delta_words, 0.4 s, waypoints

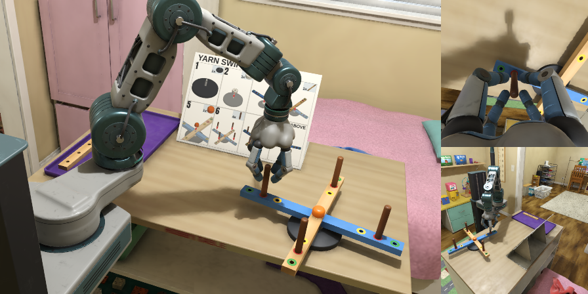R 168 641 961, 0 100 0, 63 0 -77, 36, tips 0 -28 158, 27 0 157, 0 27 157, -27 0 157. Base. Camera 773, 4 51 86, 100 -7 0

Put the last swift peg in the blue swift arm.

R up 11 open 1t500499500i500500500m500500500r500500500 B500500500
